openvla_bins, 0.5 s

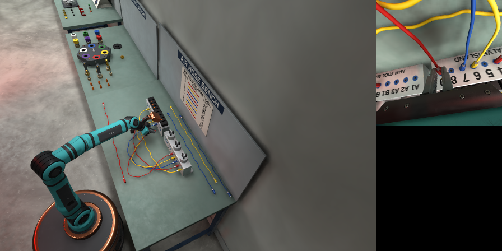R -260 40 1726, 53 27 81, -45 -72 53, 13. Base. Camera 1450, 9 -63 -77

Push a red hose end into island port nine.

134 129 133 128 128 128 0 128 128 128
